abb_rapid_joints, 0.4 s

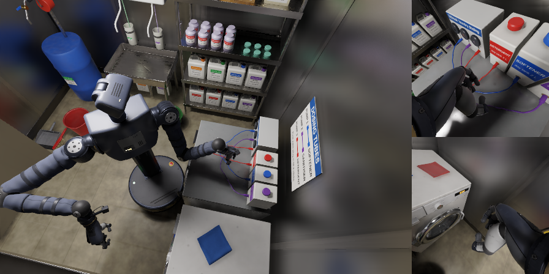R joints 81 83 -94 138 42 -64 93, 437 -288 185, 9 23 -97, 93 -36 0, 17, tips 17 24 106, 17 69 107, 6 44 74, -10 40 66, -22 39 59. L joints 19 0 36 126 -31 -115 66, 398 469 154, 43 -10 -89, 37 -89 28, 16, tips 17 -25 106, 17 -69 108, 6 -43 74, -10 -40 66, -21 -39 60. Torso joints 777. Base. Camera 712 51 1303, -41 28 -87, 51 86 4
T_ROB_R: MoveAbsJ [80.6,83.4,-94.2,138.1,42.0,-63.9,93.1], vmax, fine, tool0;
T_ROB_R: g_MoveTo 16.9;
T_ROB_R: Set_thumb [17.3,24.4,106.2];
T_ROB_R: Set_index [17.0,68.9,107.3];
T_ROB_R: Set_middle [6.4,43.6,74.1];
T_ROB_R: Set_ring [-9.8,40.3,66.0];
T_ROB_R: Set_little [-21.7,38.8,59.2];
T_ROB_L: MoveAbsJ [19.5,0.4,35.6,126.4,-31.0,-115.2,65.8], vmax, fine, tool0;
T_ROB_L: g_MoveTo 15.9;
T_ROB_L: Set_thumb [17.0,-25.1,106.4];
T_ROB_L: Set_index [17.2,-68.7,107.9];
T_ROB_L: Set_middle [6.2,-43.2,74.0];
T_ROB_L: Set_ring [-9.5,-39.9,65.7];
T_ROB_L: Set_little [-21.1,-38.7,59.6];
Set_torso [777.5];
Set_base [0.0,0.0,0.0];

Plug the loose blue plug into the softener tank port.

T_ROB_R: MoveAbsJ [80.5,83.3,-94.3,138.1,41.8,-63.9,93.3], vmax, fine, tool0;
T_ROB_R: g_MoveTo 17.3;
T_ROB_R: Set_thumb [17.2,24.4,106.2];
T_ROB_R: Set_index [16.7,69.4,107.1];
T_ROB_R: Set_middle [6.4,43.2,73.3];
T_ROB_R: Set_ring [-9.9,40.1,65.4];
T_ROB_R: Set_little [-21.1,38.8,58.9];
T_ROB_L: MoveAbsJ [23.0,-8.9,44.0,137.9,-34.8,-115.3,43.1], vmax, fine, tool0;
T_ROB_L: Set_thumb [17.1,-25.0,106.4];
T_ROB_L: Set_index [17.4,-68.9,107.9];
T_ROB_L: Set_middle [6.2,-43.2,74.1];
T_ROB_L: Set_ring [-9.6,-39.8,65.6];
T_ROB_L: Set_little [-20.9,-38.6,59.7];
Set_torso [778.5];
Set_base [-0.1,0.0,0.0];
